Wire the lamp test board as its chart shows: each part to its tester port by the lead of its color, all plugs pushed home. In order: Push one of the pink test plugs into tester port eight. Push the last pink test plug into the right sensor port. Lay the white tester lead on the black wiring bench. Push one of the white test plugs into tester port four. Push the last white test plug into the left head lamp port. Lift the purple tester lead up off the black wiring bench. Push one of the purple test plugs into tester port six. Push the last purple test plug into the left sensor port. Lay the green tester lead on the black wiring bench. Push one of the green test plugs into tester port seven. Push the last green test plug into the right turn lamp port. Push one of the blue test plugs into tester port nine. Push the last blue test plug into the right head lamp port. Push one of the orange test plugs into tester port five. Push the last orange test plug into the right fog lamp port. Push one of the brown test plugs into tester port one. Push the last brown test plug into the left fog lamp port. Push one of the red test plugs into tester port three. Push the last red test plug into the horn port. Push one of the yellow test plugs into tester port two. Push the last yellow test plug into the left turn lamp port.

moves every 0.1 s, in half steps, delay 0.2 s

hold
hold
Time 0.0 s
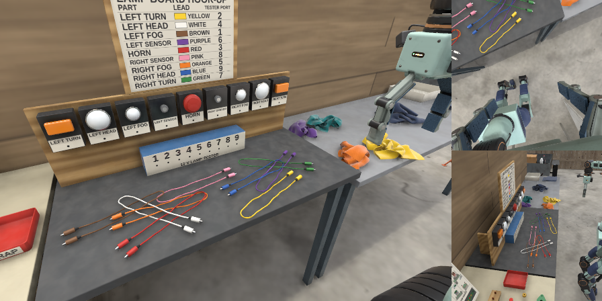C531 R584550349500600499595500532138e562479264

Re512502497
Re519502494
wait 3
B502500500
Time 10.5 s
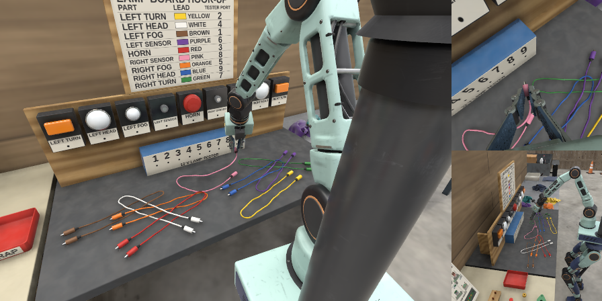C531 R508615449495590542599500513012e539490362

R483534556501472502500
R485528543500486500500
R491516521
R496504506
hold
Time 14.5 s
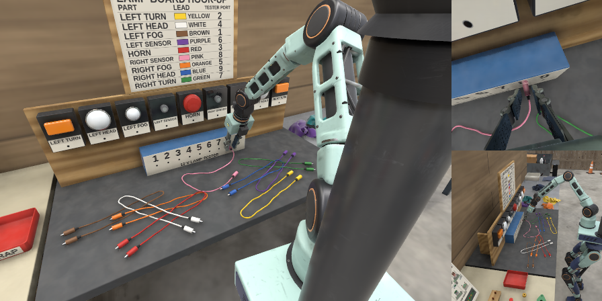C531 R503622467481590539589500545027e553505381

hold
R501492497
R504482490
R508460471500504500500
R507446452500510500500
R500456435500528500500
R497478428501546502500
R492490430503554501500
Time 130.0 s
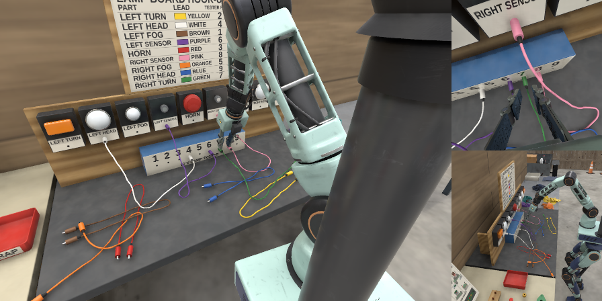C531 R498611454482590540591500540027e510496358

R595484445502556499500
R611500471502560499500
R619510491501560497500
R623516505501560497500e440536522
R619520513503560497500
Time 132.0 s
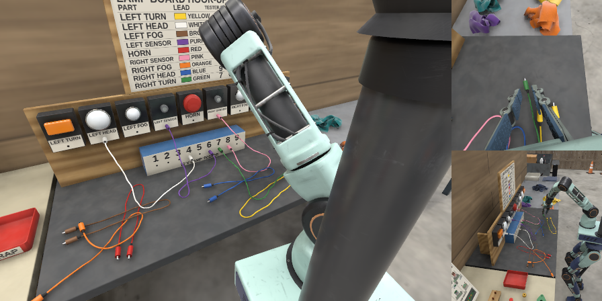C531 R566622444533587536574500432027e501506364

R510534515
R507520508
R504508505
R499502503
hold
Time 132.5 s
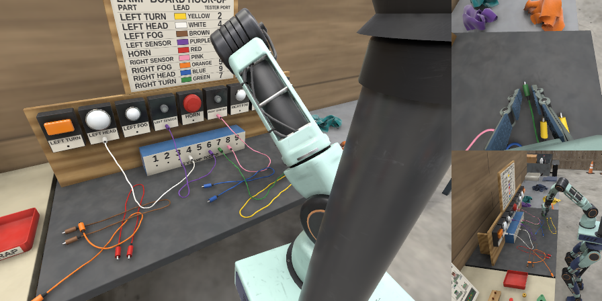C531 R569630448533587536574500432027e505510373

R500500500
R500500500500500500472
hold
R500500500
hold
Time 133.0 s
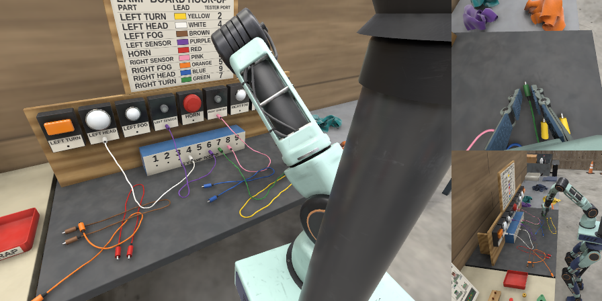C531 R569631448533587536574500432023e505510373

hold
hold
hold
hold
R500492500
R500480500500498500500
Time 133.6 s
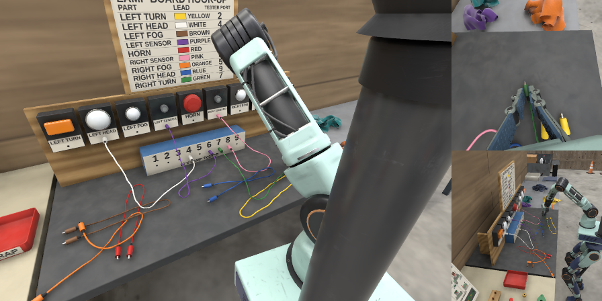C531 R569631448533587536574500432012e505510373

R500452500497494499500
R501426504497488497500
R502408516496474495500
R504406533495458493500
R509418550494452491500
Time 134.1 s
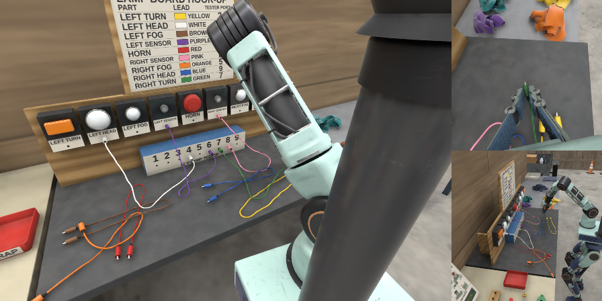C531 R569618449531587538579498438012e504506368

R509434565496450489500e555476502
R511450575497448488500e556488517
R511458582500446489500e562494527
R509466582501448491500e564500531
R505470584500448489500
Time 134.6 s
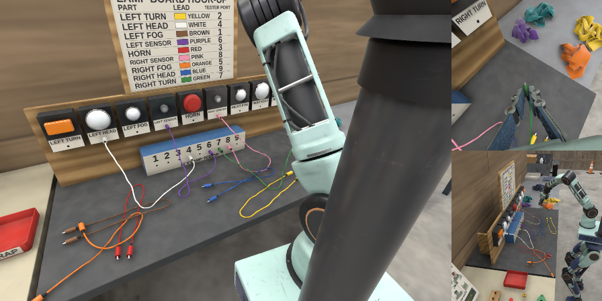C531 R572599465520587545597488481012e517497365

R505472584502448488500
R505470584504450490500
R501472590505452491500
R493476597506456493500
R483484593505472496500
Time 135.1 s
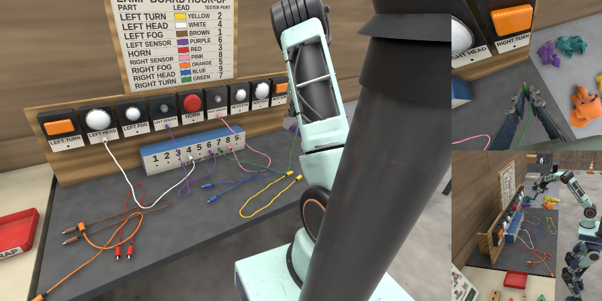C531 R574591488505585552593477528012e533501376

R476492576504490499500
R479498549503498501500
R488500524
R495500509
R496500501502500499500
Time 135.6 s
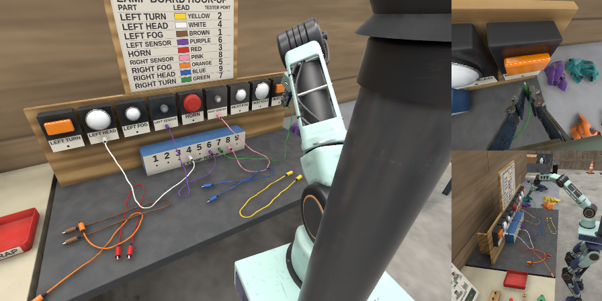C531 R569588507498585553586474544012e540514388

hold
hold
hold
R497500508
R493500514
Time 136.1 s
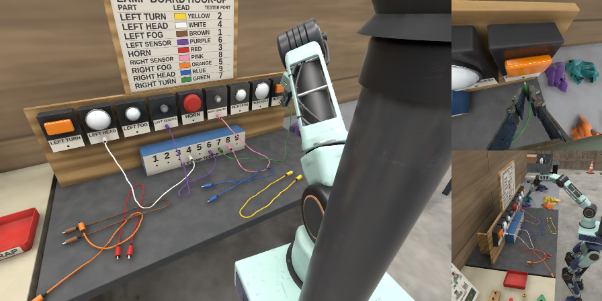C531 R569588508498584554586474543012e540514389

R493502514
R493502514
R493500516
R493500516
R490500519
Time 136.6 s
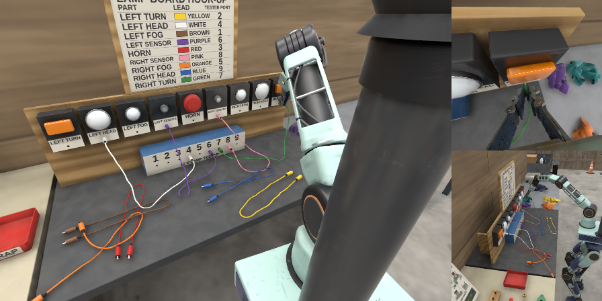C531 R567588511498584554586474543012e540517391

R488500524
R489500522
hold
R495498509
R497498503
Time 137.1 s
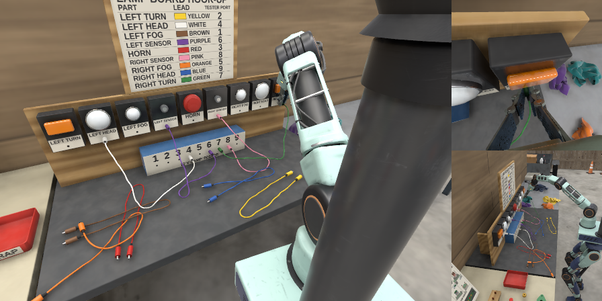C531 R566588513499585552586474544012e541520393

R498498501e492494497
hold
hold
hold
R498498501
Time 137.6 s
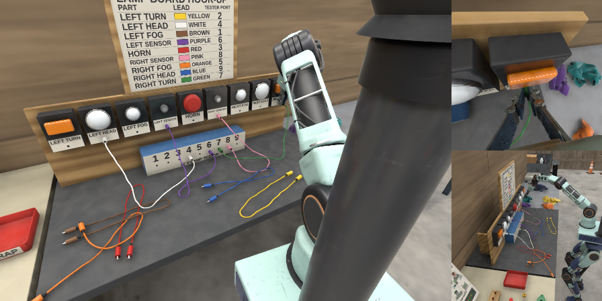C531 R566588512499585553586474543012e540519392

R499498498
R501498497
hold
hold
R501498497500500500515
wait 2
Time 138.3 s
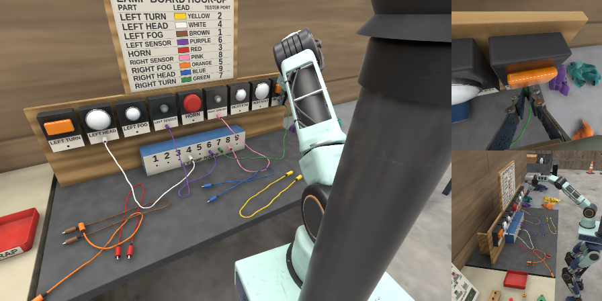C531 R566588512498584554586474543012e539519392

hold
hold
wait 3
R500494496
R501482487
R506462465
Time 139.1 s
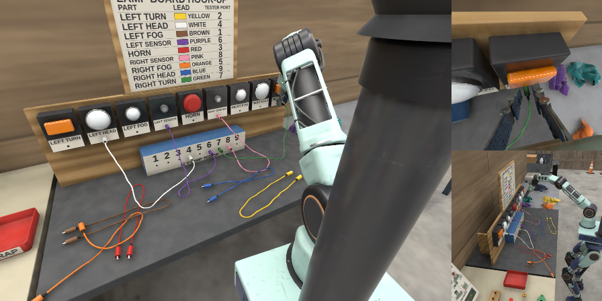C531 R567588512498584554586474543028e539519392

R515448440500498500500
R531456415499490503500
R543472397497482503500
R544490388495472504500
R535502383493462503500e544450442
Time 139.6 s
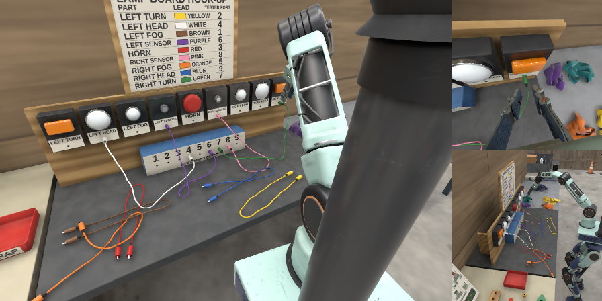C531 R570578500496584554585474546028e540505381

R505516382491454504500e534462450
R468526388491448504500e524472456
R436534398491444504500e513480467
R415538411489444504500
R407542423488446503500
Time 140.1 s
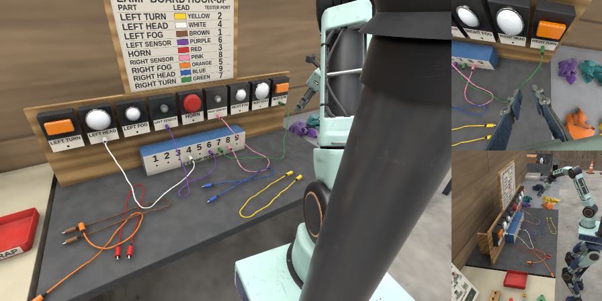C531 R574580469476586545564479574028e550492365

R404544426490446502500
R401544423490444502500
R403540424489446500500
R404540426490446497500
R405538428490446497500
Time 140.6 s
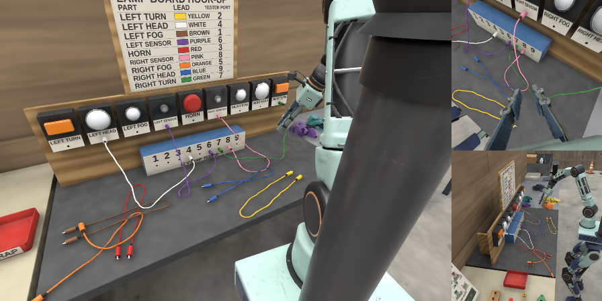C531 R550591447457588521519486597028e549489361

R403538429490448497500e469504508
R399538430492448497500e462506508
R399538430492450497500
R401538429492450497500
R405540428494458496500
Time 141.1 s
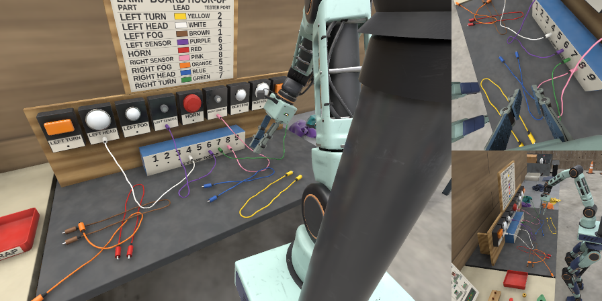C531 R524601427457590492470494595028e541489361

R410544430497466497500
R423548436497478499500
R434550449497486499500
R456538466
R476522482
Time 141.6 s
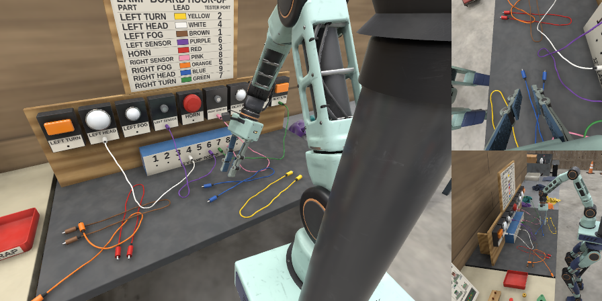C531 R499613408466590474438500579028e532491362

R493508494
hold
hold
hold
R497506499
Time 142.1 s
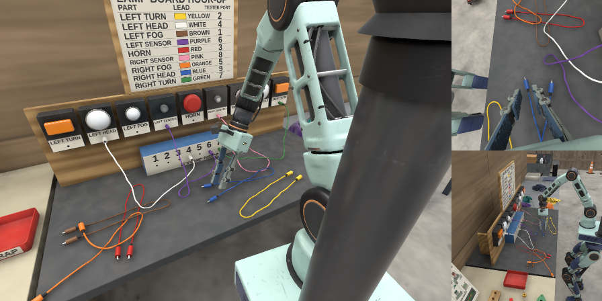C531 R493619403467590472436500577028e529492363

R493516498
R489532494500498500500e484512515
R485542489
R487540488
R489534489
R493522492
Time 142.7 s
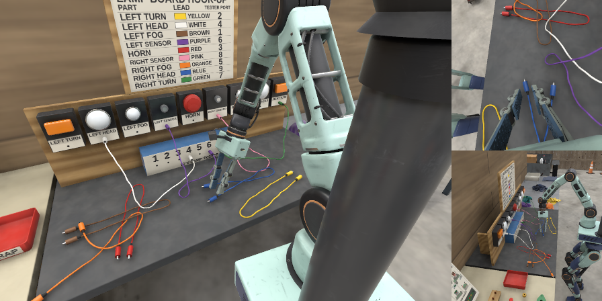C531 R490625401467590472435500576028e527495366

R496512495
hold
R500500500
R501500502500500500472
hold
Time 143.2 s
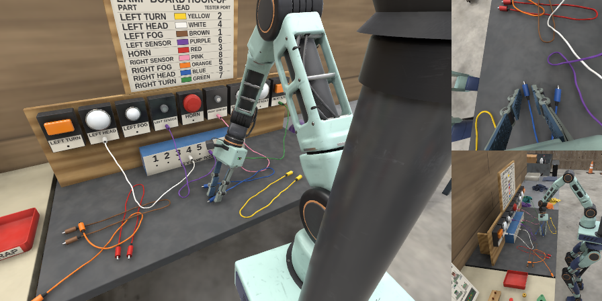C531 R489630400467590472435500576028e526497369

R500500500
hold
hold
hold
hold
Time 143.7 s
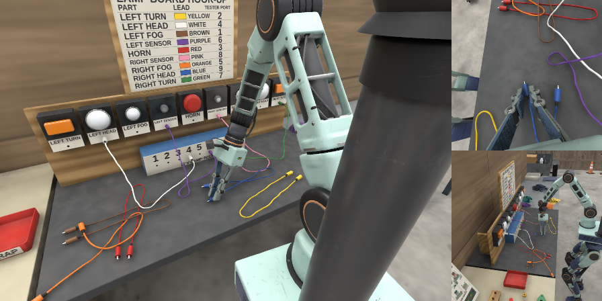C531 R489630400467590472435500576013e526497369

hold
R498490501
R499476503500502500500
R507444506500506500500
R516418513500516500500
R533422534500532500500
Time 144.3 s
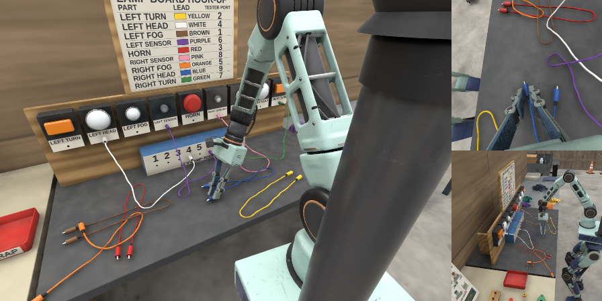C531 R488628400467590472436500577012e526496367

R547442554498548501500
R553464563498556501500
R554476560500558500500
R553484557502556499500
R555488558502556499500
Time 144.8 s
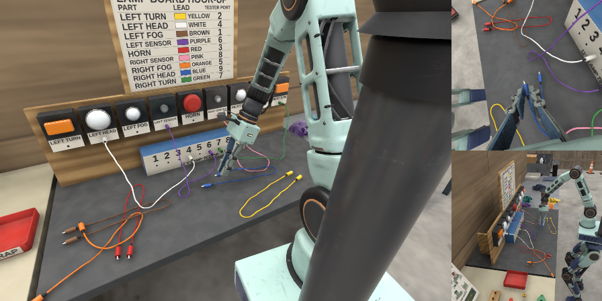C531 R498611410460590485466500594012e534488357

R554490560500558500500e506496493
R552490561500558500500e500498496
R549490564500558500500
R547490565500558500500
R544494567501556497500
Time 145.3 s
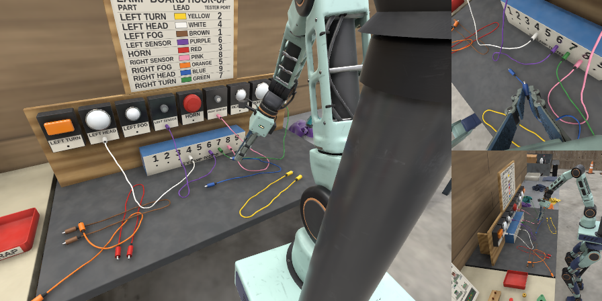C531 R512607426457590508519500598012e537487355

R538502569501558497500
R526514571502558499500
R513524577502556499500
R496540583500554500500
R480552590502550499500
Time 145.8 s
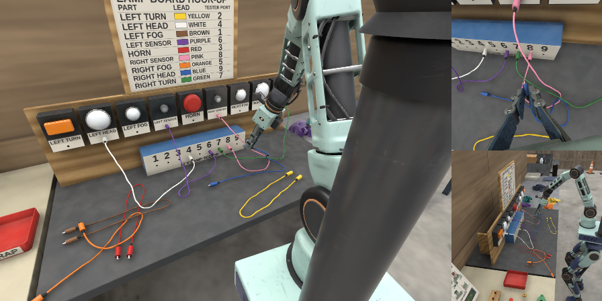C531 R523607445468590529567501574012e535488358

R470558581502534499500
R469552562502514499500
R479536539502504499500
R488518520e487520516
R494506507e493508505
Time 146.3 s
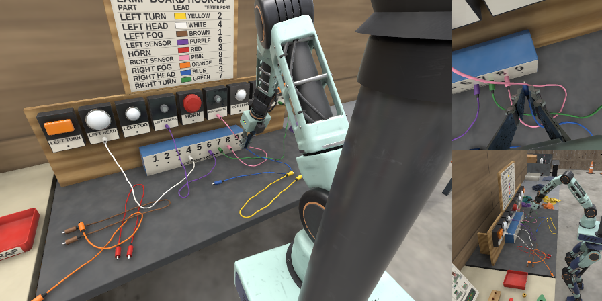C531 R518620466481591537589500545012e524501373

Re498502501
hold
hold
R497496503
R494494507
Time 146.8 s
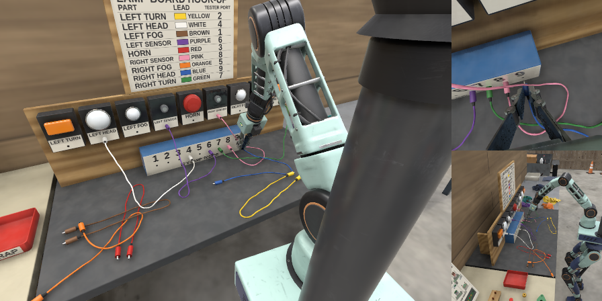C531 R516623469481590538589500545012e522503375

R491496510
R492500512
R493502514
R491500514
R490500519
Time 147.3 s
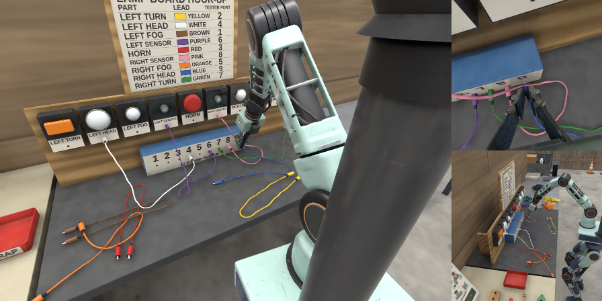C531 R515622471481591538589500545013e521504375

R487500522
hold
hold
R494498507
R499498503
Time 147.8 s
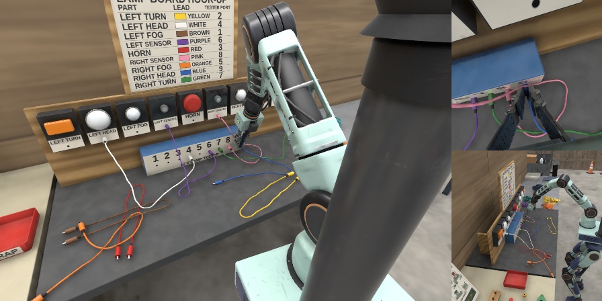C531 R514622473481591536589500545012e519506377

R498498501
hold
hold
R500498500
R501498497
hold
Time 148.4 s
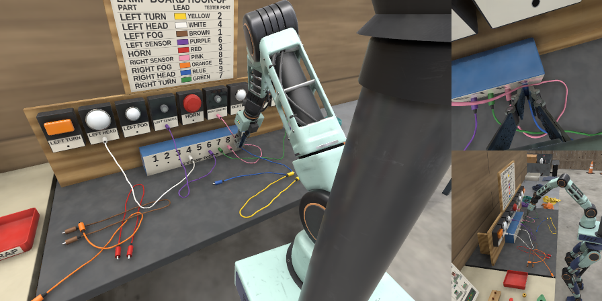C531 R514622473481591538589500545012e520506377

hold
R499496498500500500515
hold
hold
hold
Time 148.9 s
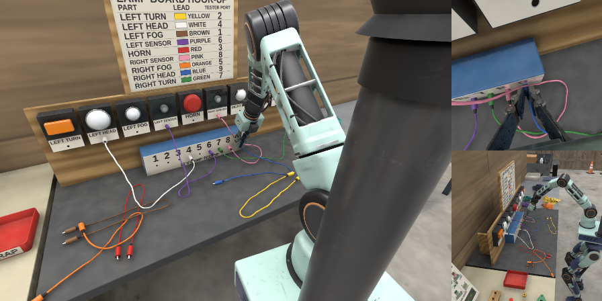C531 R514622473481590538589500545012e520505376

R500502500
hold
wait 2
R501492497
R504480490
R516456470500496500500
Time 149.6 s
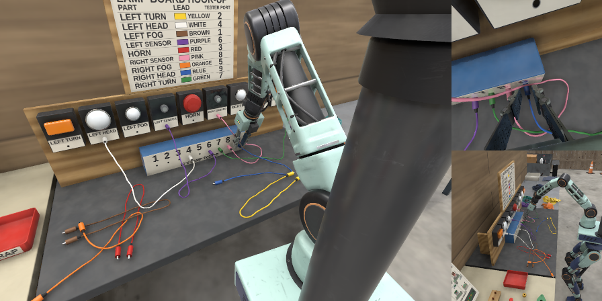C531 R514622472481590538589500545028e520505376

R528438450501490502500
R537440436501472502500e547448449
R537456431501454502500
R533472431501444502500
R526480430501440502500
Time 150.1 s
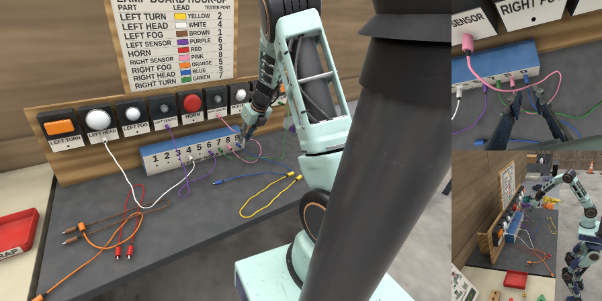C531 R519610462476590537584500554028e527495366

R506486433501442502500
R487492434499442503500
R468498442499442503500
R455504447499440503500
R446510450499440503500
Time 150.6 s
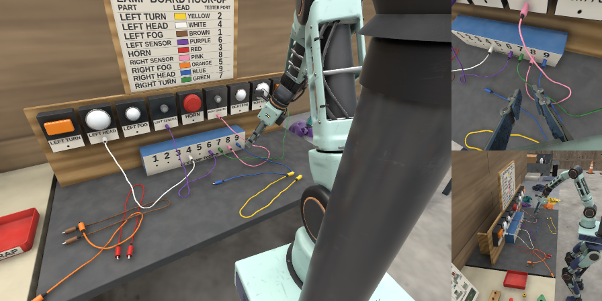C531 R523604442458589519541500591028e539489360

R446514457499444503500
R447520459499444503500e483518528
R447532459499444503500
R448550460499450503500
R451560463499460503500
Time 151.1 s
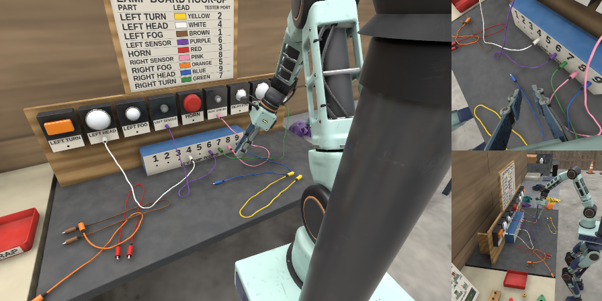C531 R510607431453588496492500600028e538492365

R464548474499476503500
R479528485
R493512492
R499504498502500499500
R500500500
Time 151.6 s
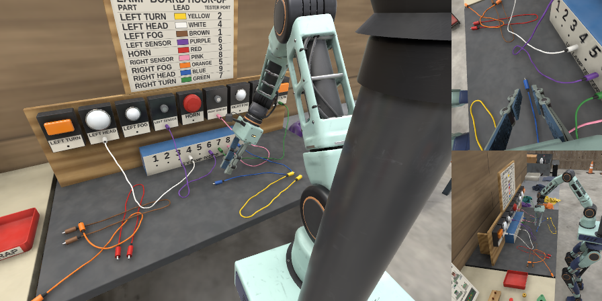C531 R499619423454587481462501593028e534498373

hold
R498500501
R493510498
R486524497500498500500
R480538493
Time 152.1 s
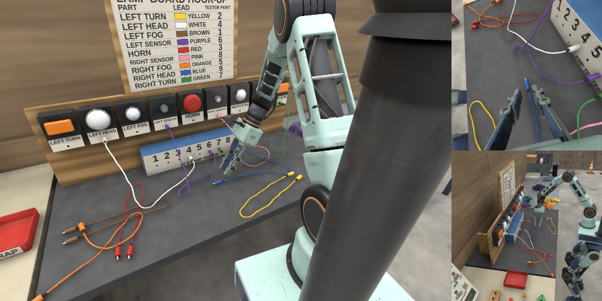C531 R499620423455587482462500593028e534498372

R475546491500498500500
R480536493
R490520497
R499506498
hold
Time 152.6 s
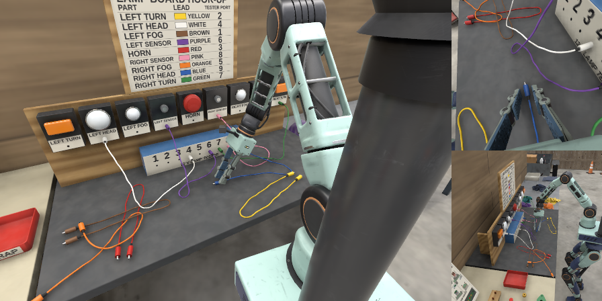C531 R494629421455587480461500592028e531502377

R500500500
R500500500500500500472
R500500500
hold
hold
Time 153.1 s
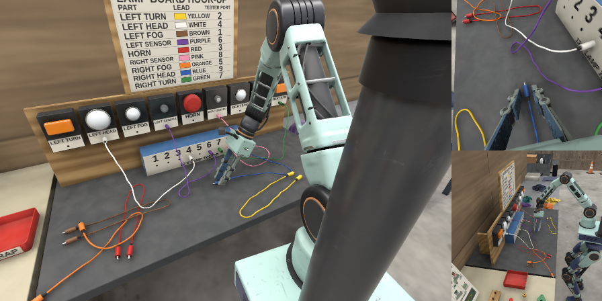C531 R494630421455587481461500592025e531503377

hold
hold
hold
hold
R500490500
R500474500
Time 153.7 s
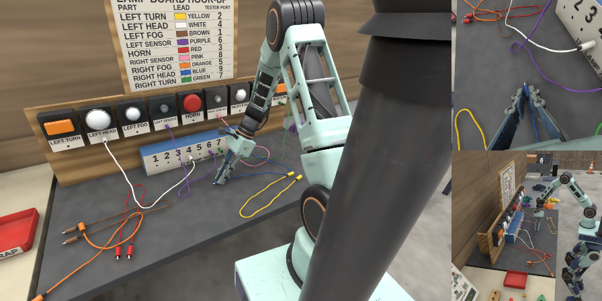C531 R494630421455587481461500592012e531503377

R503438501500504500500e499470464
R509406505500512500500e504456445
R526394522498526501500
R549404543498540501500
R572426562498550501500
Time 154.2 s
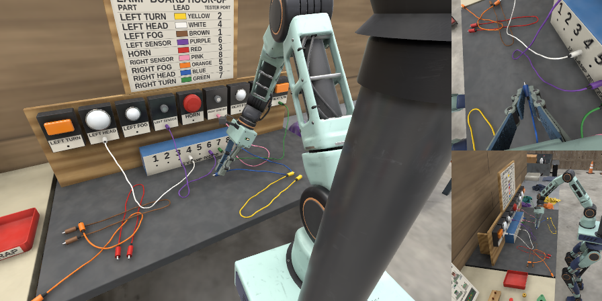C531 R494617421454587483465500594012e532496369

R583450568500556500500
R590466576500558500500
R590472581500558500500
R588474581500558500500
R586474580502558499500
